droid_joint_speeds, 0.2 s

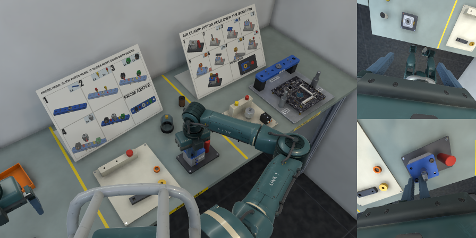R joints 82 75 -89 102 -93 85 -144, 424 -408 931, 0 0 -100, -16 -99 0, 12. L joints 125 39 -87 108 -56 104 -106, 354 138 1202, 0 0 -100, 0 -100 0, 110. Torso joints 405. Base. Camera -74 -2 1860, 54 -37 -76, -57 -82 0

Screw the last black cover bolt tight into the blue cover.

[0.00, 0.00, 0.00, 0.00, 0.00, 0.00, -0.01, 0.99, 0.00, 0.00, 0.00, 0.00, 0.00, 0.00, 0.00, 0.00, 0.000, 0.000, 0.000, 0.00]
